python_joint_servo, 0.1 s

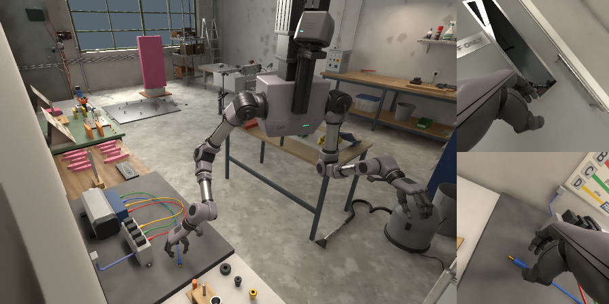R joints -25 31 91 -9 -66 104, 268 -565 54, 6 1 -100, 8 -100 0, 38, tips 15 20 124, 23 73 125, 5 73 125, -11 40 66, -27 37 59. L joints 0 1 128 0 -50 0, 540 276 384, 66 1 -75, -75 1 -66, 38, tips 15 -21 125, 23 -73 125, 5 -73 125, -11 -40 66, -27 -38 59. Torso joints 638. Base. Camera 1057 -501 989, -86 17 -48, 19 98 1
right.servo_j([-0.433, 0.548, 1.582, -0.165, -1.146, 1.819])
right.gripper.move(0.038)
right.move_thumb(0.015, 0.020, 0.124)
right.move_index(0.023, 0.073, 0.125)
right.move_middle(0.005, 0.073, 0.125)
right.move_ring(-0.011, 0.040, 0.066)
right.move_little(-0.027, 0.037, 0.059)
left.servo_j([0.000, 0.020, 2.229, 0.000, -0.867, 0.001])
left.gripper.move(0.038)
left.move_thumb(0.015, -0.021, 0.125)
left.move_index(0.023, -0.073, 0.125)
left.move_middle(0.005, -0.073, 0.125)
left.move_ring(-0.011, -0.040, 0.066)
left.move_little(-0.027, -0.038, 0.059)
torso.move(0.638)
base.move(0.000, 0.000, 0.000)

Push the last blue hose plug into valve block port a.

right.servo_j([-0.429, 0.542, 1.574, -0.170, -1.140, 1.819])
right.gripper.move(0.036)
right.move_thumb(0.015, 0.022, 0.124)
right.move_index(0.023, 0.072, 0.125)
right.move_middle(0.005, 0.071, 0.125)
left.servo_j([0.001, 0.021, 2.230, 0.000, -0.868, 0.001])
left.move_index(0.022, -0.073, 0.125)
